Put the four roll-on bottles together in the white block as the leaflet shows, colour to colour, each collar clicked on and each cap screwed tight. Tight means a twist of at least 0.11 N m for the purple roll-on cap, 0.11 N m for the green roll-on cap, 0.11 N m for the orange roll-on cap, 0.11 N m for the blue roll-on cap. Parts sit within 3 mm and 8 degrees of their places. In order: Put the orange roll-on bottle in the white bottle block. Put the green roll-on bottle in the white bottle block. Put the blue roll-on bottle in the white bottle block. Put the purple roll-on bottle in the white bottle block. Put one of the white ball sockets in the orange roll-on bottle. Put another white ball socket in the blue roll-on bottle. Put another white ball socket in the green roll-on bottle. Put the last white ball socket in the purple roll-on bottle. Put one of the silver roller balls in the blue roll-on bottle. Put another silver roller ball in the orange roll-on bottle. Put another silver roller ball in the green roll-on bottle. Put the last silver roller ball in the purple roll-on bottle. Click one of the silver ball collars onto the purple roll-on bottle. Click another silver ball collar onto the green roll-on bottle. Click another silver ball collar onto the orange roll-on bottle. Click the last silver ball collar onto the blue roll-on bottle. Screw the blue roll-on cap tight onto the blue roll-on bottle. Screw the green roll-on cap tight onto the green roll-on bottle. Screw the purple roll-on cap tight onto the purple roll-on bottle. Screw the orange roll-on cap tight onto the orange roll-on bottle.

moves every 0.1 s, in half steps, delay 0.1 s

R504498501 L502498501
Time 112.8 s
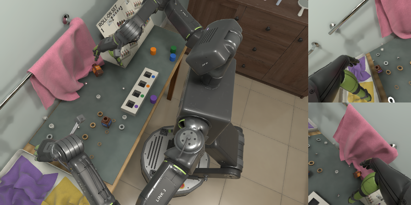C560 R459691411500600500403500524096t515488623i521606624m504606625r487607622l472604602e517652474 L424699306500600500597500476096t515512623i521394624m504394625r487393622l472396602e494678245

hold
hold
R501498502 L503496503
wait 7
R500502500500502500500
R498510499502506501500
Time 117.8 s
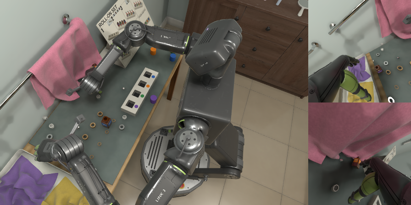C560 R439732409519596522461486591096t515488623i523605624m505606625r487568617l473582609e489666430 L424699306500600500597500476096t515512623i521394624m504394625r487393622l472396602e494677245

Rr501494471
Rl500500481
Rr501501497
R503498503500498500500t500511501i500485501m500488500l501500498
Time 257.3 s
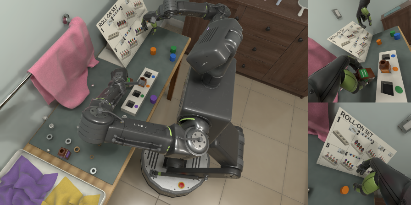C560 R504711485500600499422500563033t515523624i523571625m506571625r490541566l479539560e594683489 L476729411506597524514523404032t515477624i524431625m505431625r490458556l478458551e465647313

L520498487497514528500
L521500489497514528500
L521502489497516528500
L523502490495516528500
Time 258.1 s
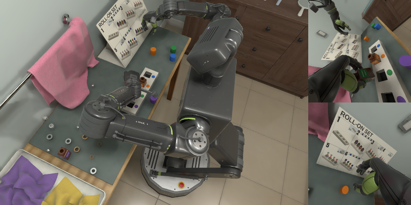C560 R504711485500600499422501563033t515523624i523571625m506571625r490541566l479539560e594682489 L483730406470593521483517403032t515477624i524431625m505431625r490458556l478458551e466645316

L523506490495516528500e494520515
L523508491497516528500e493524519
L520514493497514528500e493532521
L519522497497514526500e493542521
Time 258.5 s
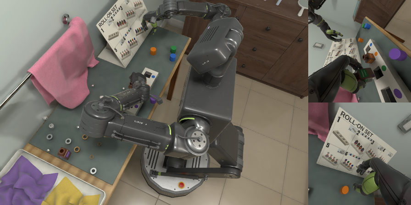C560 R504711485500600499422501563033t515523624i523571625m506571625r490541566l479539560e595682489 L487731404454586523469508405032t515477624i524431625m505431625r490458556l478458551e465649318

L516526500496512522500e493548521
L512520501498508514500
L506512502500504508500e496530507
L502506499499502504500
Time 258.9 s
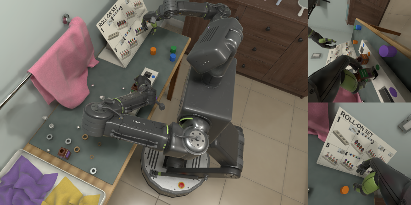C560 R504711485500600499422500563033t515523624i523571625m506571625r490541566l479539560e595682489 L490736405443578525461501408032t515477624i524431625m505431625r490458556l478458551e463658322

hold
hold
L502498499
hold
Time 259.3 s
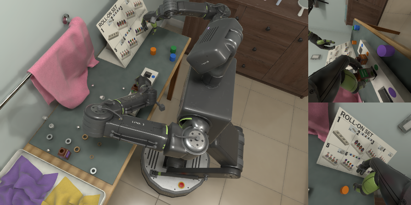C560 R504711485500600499422500563033t515523624i523571625m506571625r490541566l479539560e594682489 L490737405442577525460499408032t515477624i524431625m505431625r490458556l478458551e463660322

hold
hold
L504498499e499510502
L509498498
Le499520498
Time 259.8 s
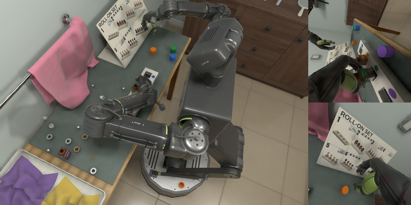C560 R504711485500600499422501563033t515523624i523571625m506571625r490541566l479539560e594682489 L491737405442577525460500408032t515477624i524431625m505431625r490458556l478458551e463661322

L505500497
L503504497t504458482i497523492r500499499e497526495
L502506499
L501508498e499530496
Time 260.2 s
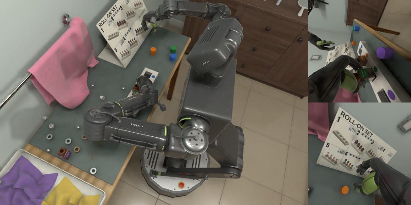C560 R504711485500600499422501563033t515523624i523571625m506571625r490541566l479539560e594682489 L492738405442577525460500408032t514477624i524431625m505431625r490457556l478458551e462665321

L502510499
L501496498e502490507
L501496498
hold
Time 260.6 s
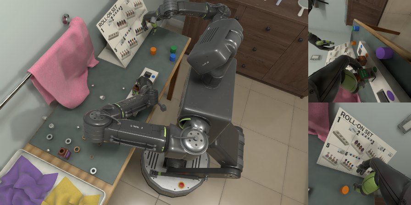C560 R504711485500600500422500563033t515523624i523571625m506571625r490541566l479539560e594683489 L492738405441577525460500408032t513477624i524431625m505431625r490457556l478458551e462667321

hold
hold
hold
hold
Le499508498
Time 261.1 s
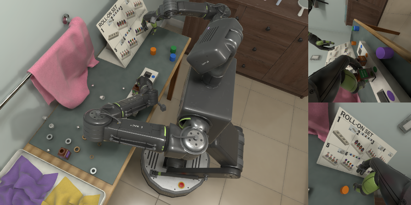C560 R504711485500600499422501563033t515523624i523571625m506571625r490541566l479539560e594682489 L492738405442577525460500408032t513477624i524431625m505431625r490457556l478458551e462667321

L499496496
L497496495e499518489
hold
L499498498
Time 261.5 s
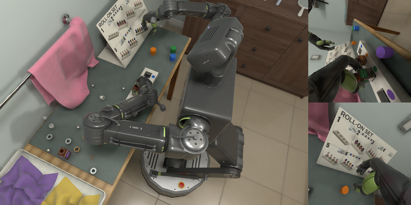C560 R504711485500600499422501563033t515523624i523571625m506571625r490541566l479539560e595682489 L491738405442577525460499408032t513477624i524431625m505431625r490457556l478458551e462669319

hold
L501502498
L501504498
L501506498
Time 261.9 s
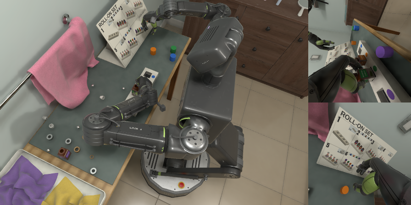C560 R504711485500600499422501563033t515523624i523571625m506571625r490541566l479539560e595682489 L491738405442577525460500409032t513477624i524431625m505431625r490457556l478458551e462670319

L501510498
L501498498500500500500
Lt508458482m500520492
hold
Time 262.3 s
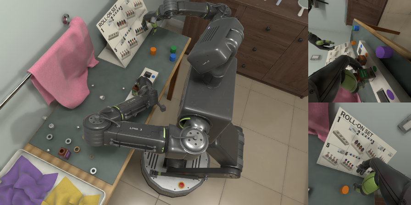C560 R504711485500600499422500563033t515523624i523571625m506571625r490541566l479539560e595682489 L491738405441577526460500408032t513477624i524431625m505431625r490457556l478458551e462670319

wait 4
L501500498
hold
hold
L501498498
hold
L502498499
L501496496
hold
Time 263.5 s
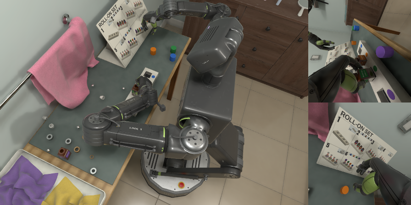C560 R504711485500600499422501563033t515523624i523571625m506571625r490541566l479539560e595682489 L491738405441577525460500409032t514477624i524431625m506431625r490457556l478458551e462670319

L501498496
L501500496
L501502498
L501504498
